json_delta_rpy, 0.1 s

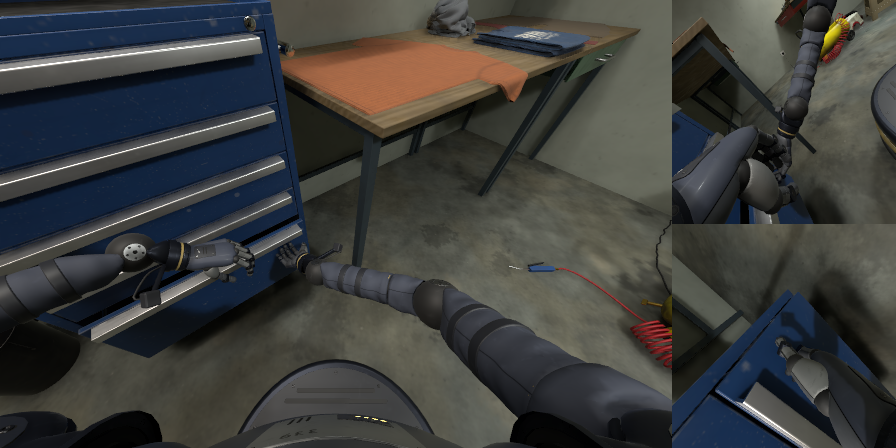R 609 179 385, 72 67 20, 16 11 -98, 0, tips 64 96 80, 24 80 104, 5 81 109, -13 77 104, -32 99 105. L 412 248 487, 9 -18 -98, -41 89 -20, 29, tips 15 -25 124, 21 -69 125, 4 -69 125, -12 -69 122, -27 -72 109. Base. Head 0 49. Camera 128 0 1008, 66 0 -75, 0 -100 0

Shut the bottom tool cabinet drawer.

{"right": {"position": {"x": 2.0, "y": 1.6, "z": -0.1}}}
